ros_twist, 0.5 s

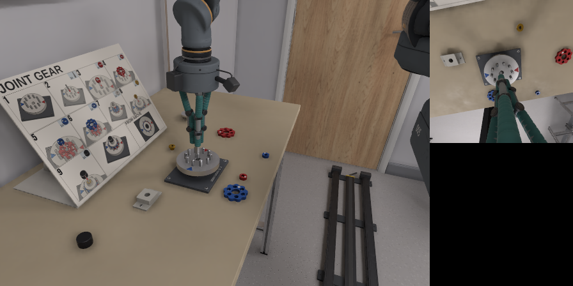R 571 -135 99, 0 0 -100, 56 -83 0, 6. Base. Camera 299 458 464, 31 -81 -50, -93 -37 2

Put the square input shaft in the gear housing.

twist: {linear: {x: -0.004, y: -0.008, z: -0.009}, angular: {x: 0.00, y: 0.00, z: -0.02}}
gripper: {position: 0.000}
cmd_vel: {linear: {x: 0.000, y: 0.000}, angular: {z: 0.000}}
